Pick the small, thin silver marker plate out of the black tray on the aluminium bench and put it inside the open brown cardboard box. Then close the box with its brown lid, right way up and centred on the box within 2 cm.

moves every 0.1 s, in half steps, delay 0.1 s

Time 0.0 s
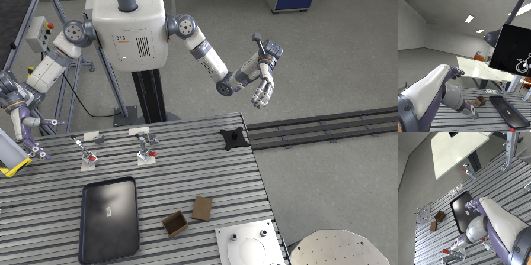C556 R388669355587548490468541415096t515488623i521606624m504606625r487607622l472604602e323699427 L546659398430547447463539584096t515512623i521394624m504394625r487393622l472396602e542720470

hold
Rm500498500
Ri498500500m500481499r500489501l500498501
Ri496500500m500456485r500458494l502476507
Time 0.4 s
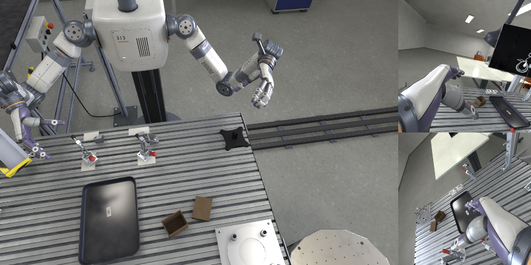C556 R388669355587548490468541415096t515488623i521606624m504604625r487606622l472604602e323699427 L546659398430547447463539584096t515512623i521394624m504394625r487393622l472396602e542720470

Ri495500500m502446462r502437467l506446496
Rm502461457r503452448l507440467
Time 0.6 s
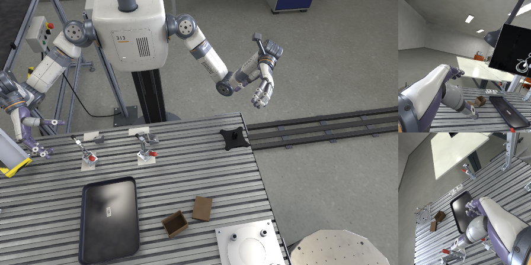C556 R388669355587548490468541415085t515488623i518605624m504570616r487574619l473587608e323699427 L546659398430547447463539584096t515512623i521394624m504394625r487393622l472396602e542720470

Ri498500500m502484471l504464455
Rl501491467
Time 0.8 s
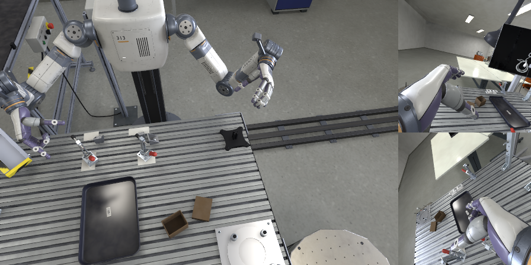C556 R388669355587548490468541415071t515488623i516604624m506545584r490540579l478540584e323699427 L546659398430547447463539584096t515512623i521394624m504394625r487393622l472396602e542720470

Rm500499494l500501486
Rm500500495r500500495l501501494
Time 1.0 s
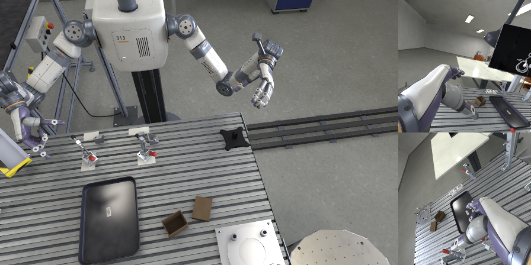C556 R388669355587548490468541415071t515488623i515605624m506543578r490540571l478538564e323699427 L546659398430547447463539584096t515512623i521394624m504394625r487393622l472396602e542720470

R500496500 L500496500
R500482500r500500498e500482500 L500482500e500482500
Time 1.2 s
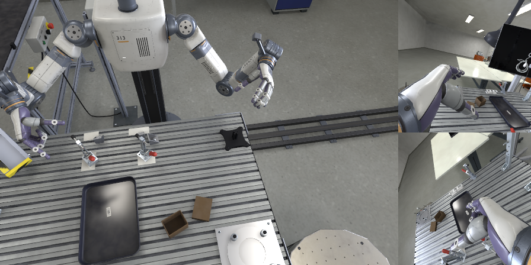C556 R388669355587548490468541415072t515488623i515606624m506543575r490540568l479539560e323699427 L546659398430547447463539584096t515512623i521394624m504394625r487393622l472396602e542720470

R500464500r500500499e500464500 L500464500e500464500
R500448500e501450498 L500448500e503450499
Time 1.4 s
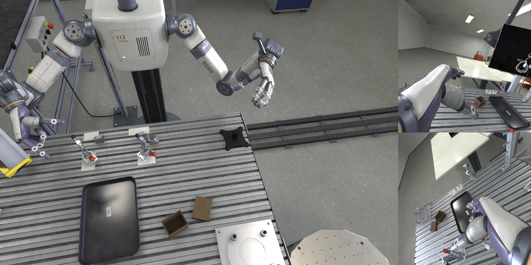C556 R388667355587548490468541415072t515488623i515606624m506543574r490540567l479539560e323698427 L546657398430547447463539584096t515512623i521394624m504394625r487393622l472396602e542719470

R499444502e501448496 L499444502e505448498
R500448500e501450496 L500448500e503450499
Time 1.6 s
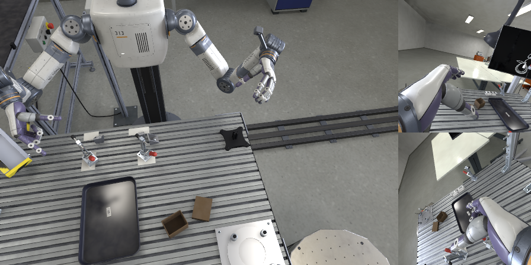C556 R388662355587548490468541415072t515488623i515606624m506543574r490540566l479539559e323693427 L546652398430547447463539584096t515512623i521394624m504394625r487393622l472396602e542714470

R501448498e501450498 L500450500e503450499
R501454498e500454500 L500454500e500454500
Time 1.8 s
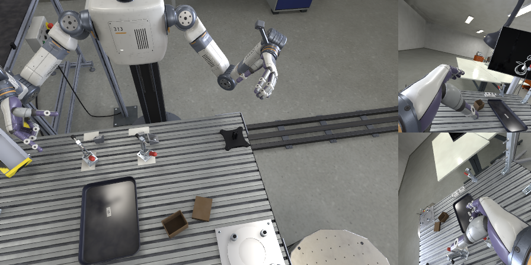C556 R388656355587548490468541415072t515488623i515606624m506543574r490540566l479539559e323688426 L546647398430547447463539584096t515512623i521394624m504394625r487393622l472396602e543709470

R500458500e499458502 L500458500e497458501
R499472502e499466508 L500470500e492466504
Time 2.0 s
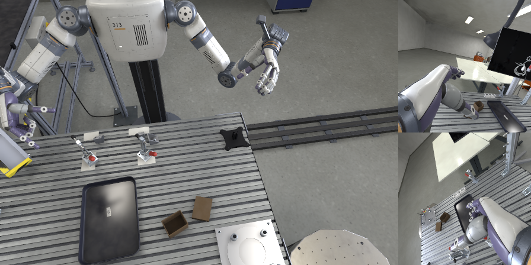C556 R388652355587548490468541415072t515488623i515606624m506543574r490540566l479539559e323683426 L546642398430547447463539584096t515512623i521394624m504394625r487393622l472396602e543704470

Re500480506
L500498500
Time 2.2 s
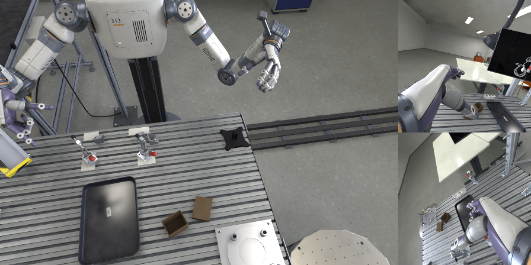C556 R388649355587548490468541415072t515488623i515606624m506543574r490540566l479539559e323679427 L546639398430547447463539584096t515512623i521394624m504394625r487393622l472396602e542700470

hold
hold
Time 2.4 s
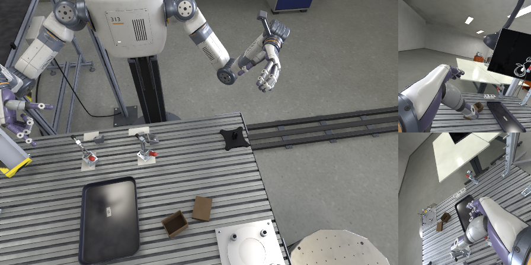C556 R388649355587548490468541415072t515488623i515606624m506543574r490540566l479539559e323679427 L546640398430547447463539584096t515512623i521394624m504394625r487393622l472396602e542700471

hold
hold
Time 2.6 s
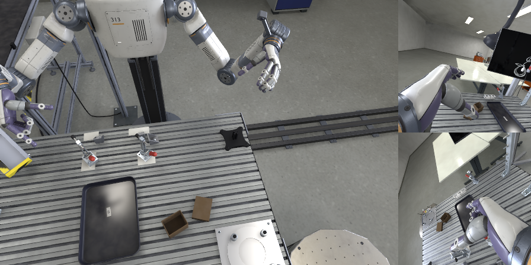C556 R388649355587548490468541415072t515488623i515606624m506543574r490540566l479539559e323679427 L546640398430547447463539584096t515512623i521394624m504394625r487393622l472396602e542700470

B500503506
B500511520
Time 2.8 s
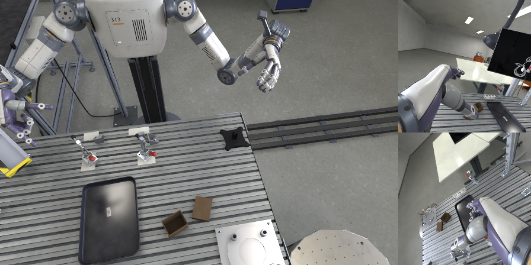C556 R388649355587548490468541415072t515488623i515606624m506543574r490540566l479539559e323679427 L546639398430547447463539584096t515512623i521394624m504394625r487393622l472396602e542700470

B500521538
B501529553
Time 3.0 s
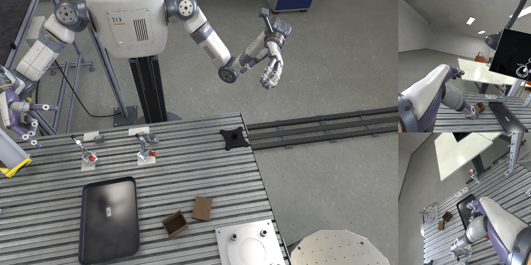C556 R394650354588547493471541413072t515488623i515606624m506543574r490540566l479539559e326679425 L551639402432548444460540583096t515512623i521394624m504394625r487393622l472396602e544700473

B502535563
B503537568
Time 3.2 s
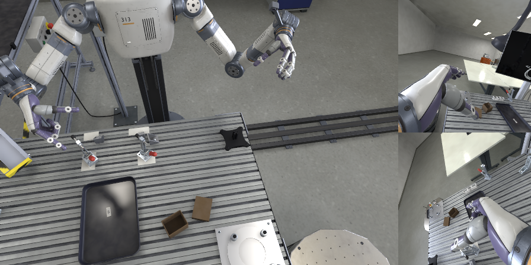C556 R415649352588547501479541411072t515488623i515606624m506543574r490540566l479539559e338679418 L567639414437547439453539579096t515512623i521394624m504394625r487393622l472396602e552700483

B505536567
B507532560
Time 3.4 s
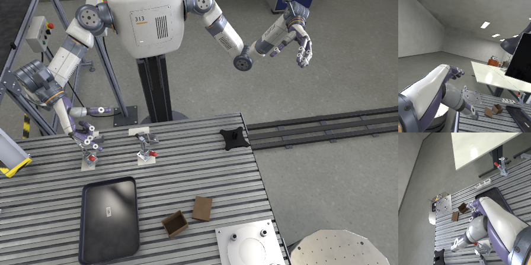C556 R440649352587548510488541410072t515488623i515606624m506543574r490540566l479539559e356679410 L585640429443547432445539574096t515512623i521394624m504394625r487393622l472396602e562700496

B506525548
B504517533
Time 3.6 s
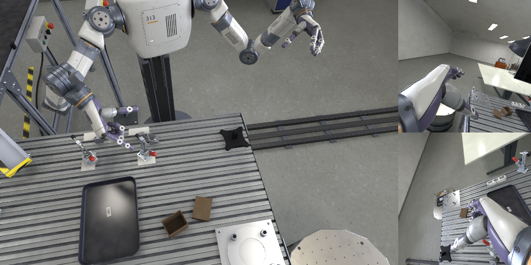C556 R460649353586548517495541409072t515488623i515606624m506543574r490540566l479539559e372679404 L598640442449547428439539569096t515512623i521394624m504394625r487393622l472396602e570700507

B503507515
hold
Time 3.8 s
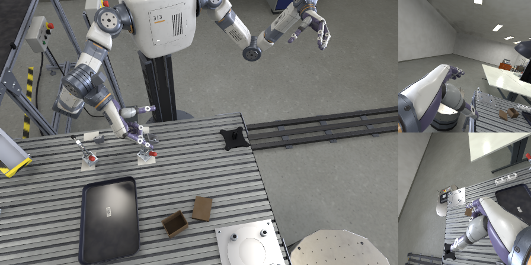C556 R470649355585548521499541409072t515488623i515606624m506543574r490540566l479539559e382679400 L604640449452547426436539566096t515512623i521394624m504394625r487393622l472396602e574700515

hold
hold
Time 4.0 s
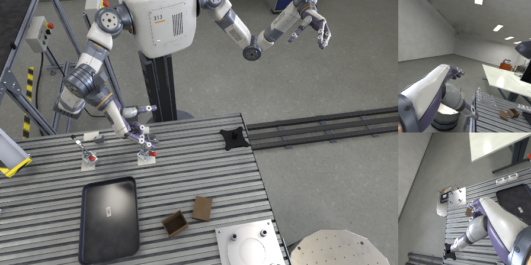C556 R469649354585548521499541409072t515488623i515606624m506543574r490540566l479539559e383679400 L603640448452547426436539566096t515512623i521394624m504394625r487393622l472396602e574700515

hold
hold
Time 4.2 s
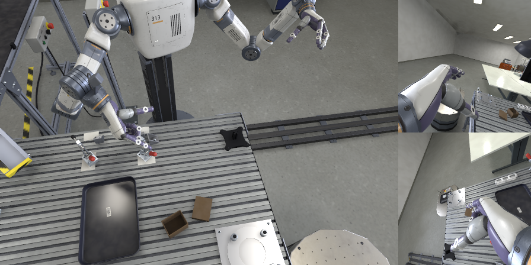C556 R468649354586547521499541409072t515488623i515606624m506543574r490540566l479539559e383679400 L602639448452547426436539566096t515512623i521394624m504394625r487393622l472396602e574700515

hold
hold
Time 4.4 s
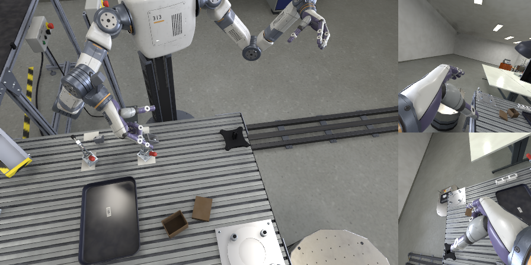C556 R469649354585548521499541409072t515488623i515606624m506543574r490540566l479539559e383679400 L603640448452547426436539566096t515512623i521394624m504394625r487393622l472396602e574700515

hold
hold
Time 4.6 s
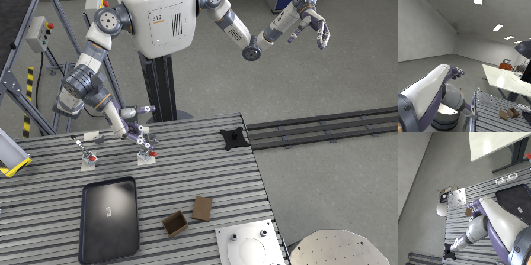C556 R469649354585548521499541409072t515488623i515606624m506543574r490540566l479539559e383679400 L603639448452547426436539566096t515512623i521394624m504394625r487393622l472396602e574700515

hold
R490502494502506507500t500504501i500496501
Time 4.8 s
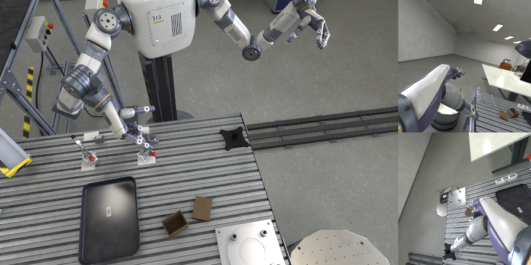C556 R468649354586548521499541409072t515488623i515606624m506543574r490540566l479539559e383679400 L603639448452547426436539566096t515512623i521394624m504394625r487393622l472396602e574700515

R473508488504514517500t500512502i500489502
R460520482506520524500t500512501i500486501
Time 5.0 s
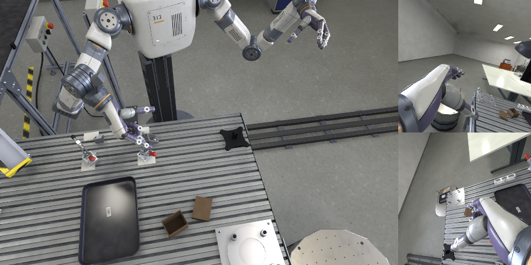C556 R467650353585550519496542409067t515491624i515602625m506543574r490540566l479539559e383678400 L603640448452547426436539566096t515512623i521394624m504394625r487393622l472396602e574700515

R453530481507524529500t500511499i500487495
R447546476508526531500t500509493i500489489
